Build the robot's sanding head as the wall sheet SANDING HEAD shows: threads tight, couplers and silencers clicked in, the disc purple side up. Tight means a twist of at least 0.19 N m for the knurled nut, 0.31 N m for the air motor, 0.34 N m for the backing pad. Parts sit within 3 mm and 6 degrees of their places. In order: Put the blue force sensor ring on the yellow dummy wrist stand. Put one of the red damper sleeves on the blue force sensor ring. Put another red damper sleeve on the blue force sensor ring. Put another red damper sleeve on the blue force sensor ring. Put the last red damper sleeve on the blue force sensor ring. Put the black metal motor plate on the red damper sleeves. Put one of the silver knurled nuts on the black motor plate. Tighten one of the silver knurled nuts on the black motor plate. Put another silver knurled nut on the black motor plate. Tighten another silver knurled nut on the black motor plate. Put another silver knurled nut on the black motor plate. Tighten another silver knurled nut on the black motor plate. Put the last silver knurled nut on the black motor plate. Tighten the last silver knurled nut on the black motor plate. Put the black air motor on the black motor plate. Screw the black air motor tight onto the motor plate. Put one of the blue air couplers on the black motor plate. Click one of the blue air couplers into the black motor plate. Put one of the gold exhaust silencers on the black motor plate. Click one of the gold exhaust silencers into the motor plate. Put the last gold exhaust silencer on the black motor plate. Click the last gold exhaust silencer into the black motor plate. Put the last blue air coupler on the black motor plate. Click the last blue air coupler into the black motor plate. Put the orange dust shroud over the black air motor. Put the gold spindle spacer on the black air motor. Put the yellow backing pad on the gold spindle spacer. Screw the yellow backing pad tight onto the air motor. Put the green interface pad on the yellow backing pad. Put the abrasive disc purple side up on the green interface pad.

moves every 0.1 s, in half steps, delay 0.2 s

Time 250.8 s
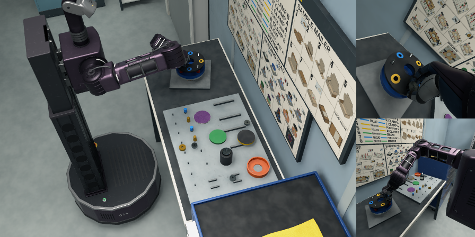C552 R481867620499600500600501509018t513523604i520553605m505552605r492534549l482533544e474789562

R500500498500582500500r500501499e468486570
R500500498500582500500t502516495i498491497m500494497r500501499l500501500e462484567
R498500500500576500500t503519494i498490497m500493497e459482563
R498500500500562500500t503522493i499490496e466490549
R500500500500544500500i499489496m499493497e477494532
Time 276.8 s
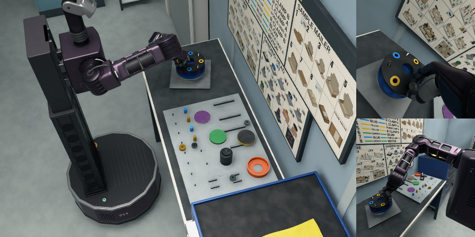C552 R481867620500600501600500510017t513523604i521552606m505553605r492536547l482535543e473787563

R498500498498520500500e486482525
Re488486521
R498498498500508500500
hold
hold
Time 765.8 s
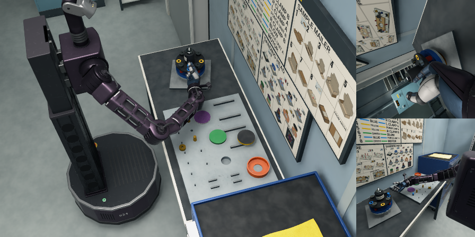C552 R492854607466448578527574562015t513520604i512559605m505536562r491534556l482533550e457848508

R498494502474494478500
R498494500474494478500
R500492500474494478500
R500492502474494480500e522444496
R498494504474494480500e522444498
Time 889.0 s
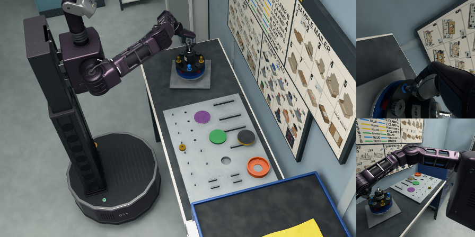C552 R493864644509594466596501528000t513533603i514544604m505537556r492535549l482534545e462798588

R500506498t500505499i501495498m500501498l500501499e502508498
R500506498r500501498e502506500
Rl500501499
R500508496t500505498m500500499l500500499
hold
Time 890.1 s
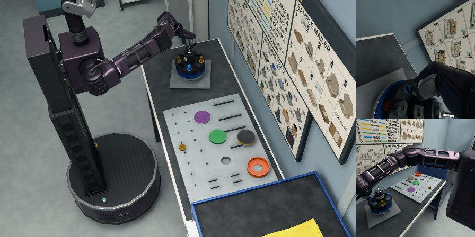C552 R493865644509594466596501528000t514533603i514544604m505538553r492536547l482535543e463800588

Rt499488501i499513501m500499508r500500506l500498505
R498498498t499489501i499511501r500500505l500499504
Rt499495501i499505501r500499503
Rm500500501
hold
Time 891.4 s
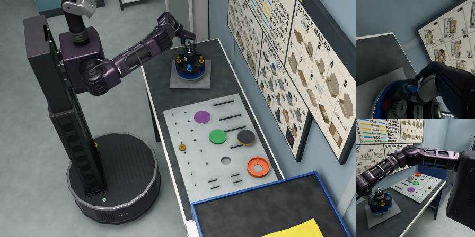C552 R493865644509594466596501528013t512521604i513558606m505536562r492534555l482533550e463800588

R500498496
R500498496
hold
hold
hold
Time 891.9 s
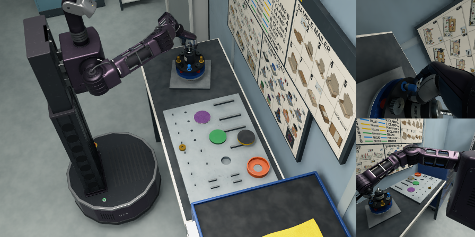C552 R494865642509594466596501528013t512521604i513558606m505536562r492534555l482533550e464799586

R498498498
R498498496t500505500i500493500
hold
Rt501505500i501493500
Rt500505500i501493500
Ri501493500
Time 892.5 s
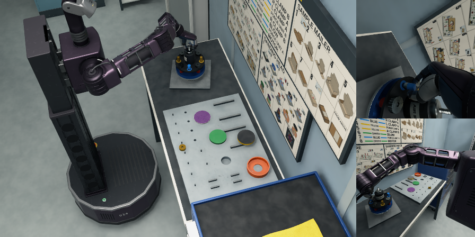C552 R494864641509594466596501528006t512525605i513552606m505536562r492534555l482533550e464798586

Rt500503499i500495498
Rt501504498i501494497m500500498r500500498l500501499
Rt501505498m500500497l500500498
Ri501496498r500500497
Rm500500498l500500498
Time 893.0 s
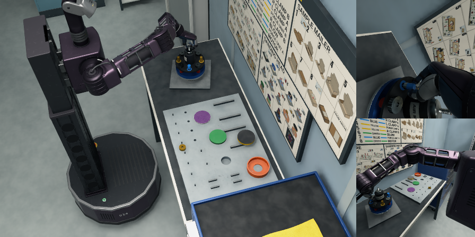C552 R494864642509594466596501528004t512526604i513548606m505536561r492534554l482533549e464798586

hold
hold
Rm500500499r500501499l500501499
R498498502
R498498504
R498500504
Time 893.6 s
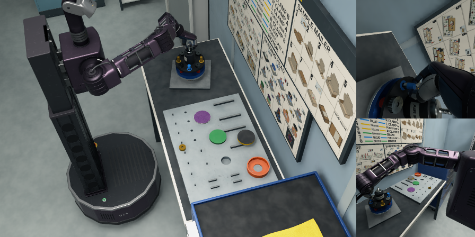C552 R494864642509594466596501528004t513526604i514549605m505537558r492534551l482534546e464798586

R496500504
R496500506
R496498506
R498498506
R498498504
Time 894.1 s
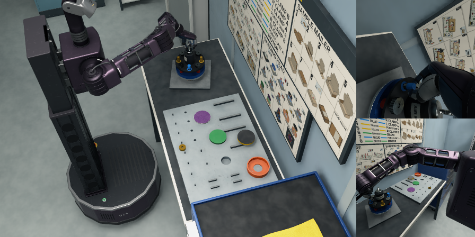C552 R494864643509594466596501528004t513526604i514549605m505537558r492535551l482534546e464799587

hold
R496500502
hold
hold
hold
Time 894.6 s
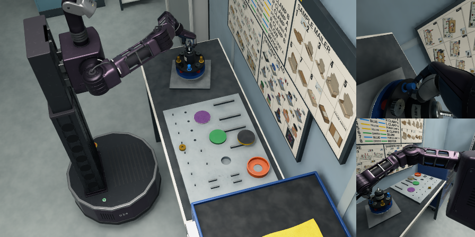C552 R493864644509594466596501528004t513526604i514549605m505537558r492535551l482534546e463799587

hold
hold
R498498498
R498498496
R498500496
R498502498
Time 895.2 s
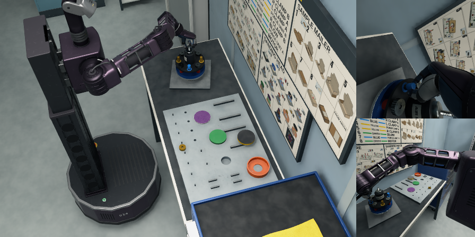C552 R493864643509594466596501528004t513526604i514549605m505537558r492535551l482534546e463799587

R498504498
hold
R498502500
hold
R498500500
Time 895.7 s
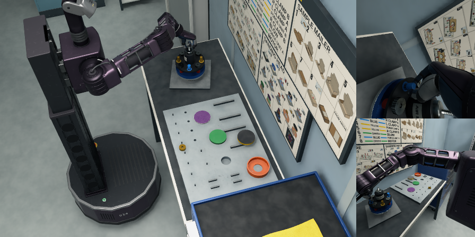C552 R493865643509594466596501528004t513527604i514549605m505537558r492535551l482534546e464799587

R498500500
hold
hold
Rt501502500i500498500
Rt500499500i500500501
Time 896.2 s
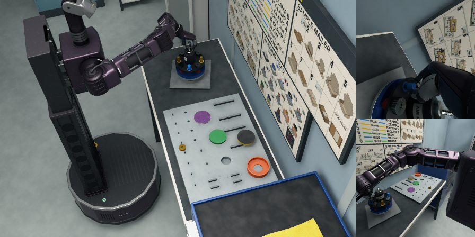C552 R493865643509594466596501528004t513527604i514549605m505537558r492535551l482534546e464799587

Rt500498500i500502500
Rt500496500i500504499
Rt500495500i499507499m500500501r500500501l500500501
Rt500497500i499507500m500500502r500500502l500499502
Rr500499503l500499502
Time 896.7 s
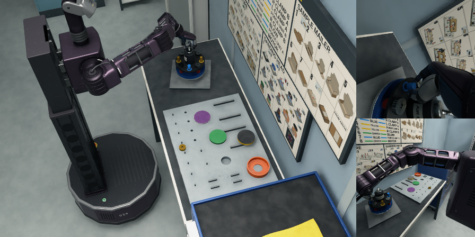C552 R493865643509594466596501528008t513524604i513552605m505537558r492535551l482534546e464799587

Rm500500502r500499503l500499502
Rm500500502l500500502
Rm500500502
hold
Rm500500501
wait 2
R498498500
R498496500
R498492500
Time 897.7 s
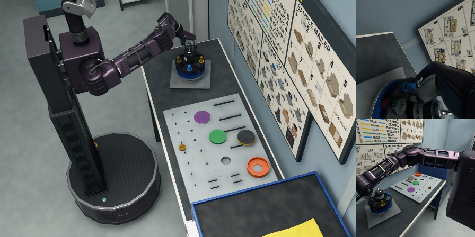C552 R493865643509594466596501528013t512521604i513558605m505536562r492534555l482533550e464799587

R498488500
R498484500
R498482500
R496484500
R496486500e496484504
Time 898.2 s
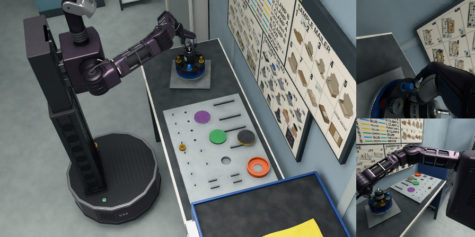C552 R493862643509594466596501528013t512521604i513558605m505536562r492534555l482533550e464798587

R496488500
R496490502
R496492502
hold
hold
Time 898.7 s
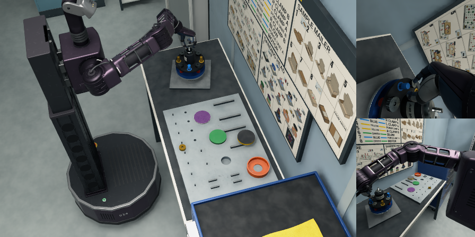C552 R493860643509594466596501528013t512521604i513558605m505536562r492534555l482533550e463795587

hold
Rt504501500i500503500m500500501
Rt524512498i500518499m499500512r500499506l500499501
Rt540529488i501541492m498525538r499507528l500499512
Rt538543474i508552480m497569537r496541545l494518534
Rt516549464m499585511r495578526l485555530
Rt494540468i508521484m500562487r495576499l484567507
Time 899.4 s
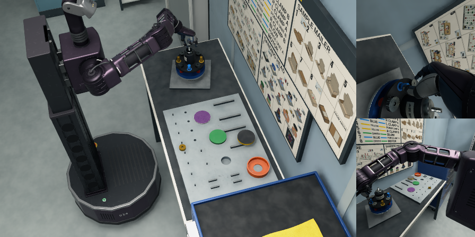C552 R493860643509594466596501528016t546539599i513589602m504547592r491535575l482531558e463795587

Rt489523482m501525485l489546491
Rt495508494i501501500m501505496
Rt498494505i495481516m500482511r500495503l500501499
Rt494481511i491453525m500442512r502459515l503482510
Rt485470510i494434518m501420483r504425496l509452507
